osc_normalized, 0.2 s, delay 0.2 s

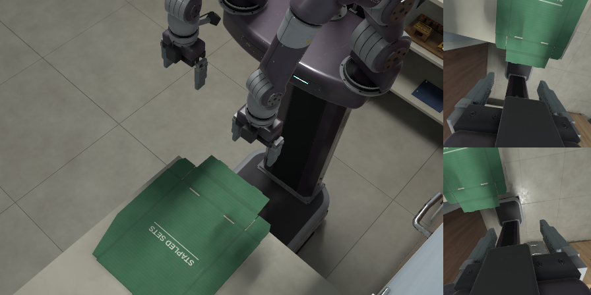R 306 -170 1152, 0 0 -100, 0 -100 0, 94. L 340 86 1115, 0 0 -100, 0 -100 0, 94. Base. Camera 964 441 2192, -44 -32 -84, -65 76 5

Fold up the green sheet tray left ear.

[-0.001, -0.009, -0.136, 0.000, 0.000, 0.000, -1.00, -0.002, -0.009, -0.132, 0.000, 0.000, 0.000, -1.00, 0.000, 0.000, 0.000]
